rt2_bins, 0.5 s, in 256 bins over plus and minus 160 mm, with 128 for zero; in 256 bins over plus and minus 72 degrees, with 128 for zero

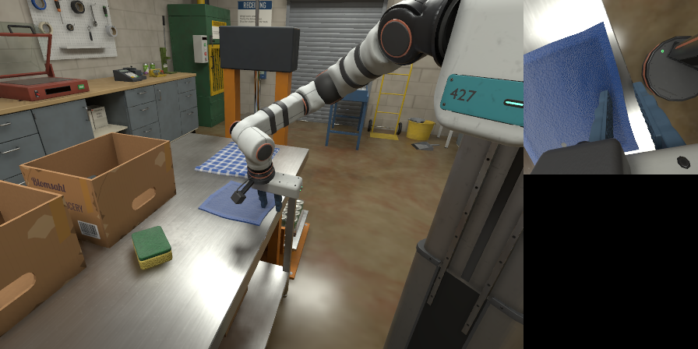R 223 -393 17, -27 -23 -93, -64 77 -1, 32. Camera 546 193 429, -42 -80 -44, -89 45 3

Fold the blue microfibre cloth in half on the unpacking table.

0 128 127 128 128 128 128 228
